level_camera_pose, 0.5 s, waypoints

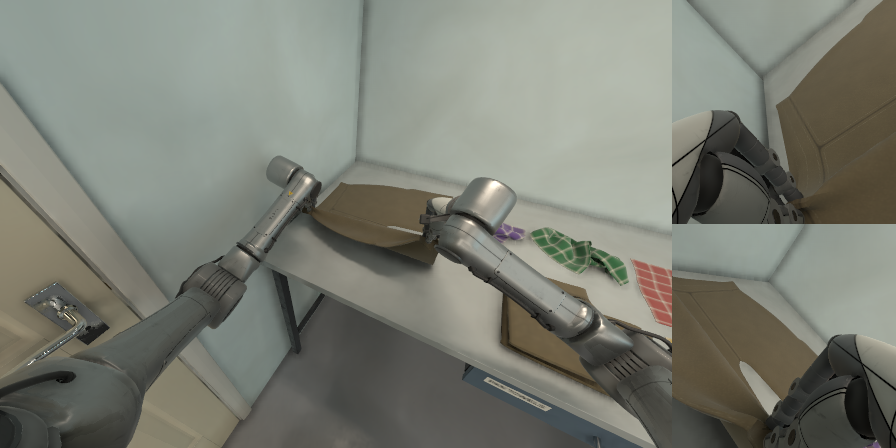R 238 439 471, 1 99 11, 6 -11 99, 0, tips 17 41 135, 23 57 136, 6 58 135, -11 52 132. L -91 523 714, -3 99 11, -36 9 -93, 0, tips 17 -40 135, 24 -57 136, 5 -56 136, -11 -51 132. Base. Head 9 40. Camera 1413, 0 65 76, 100 0 0
R560610368501599511506489599000t500500500i500500500m500500500r500500500 L477631429497599511464509407000t500500500i500500500m500500500r500500500 B500500500 E500500

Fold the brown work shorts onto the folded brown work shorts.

R563601374502599515510485598000t504534484i498479491m500491495 L478629430498599514464512407000t504466484i497519491m500510495 E501500
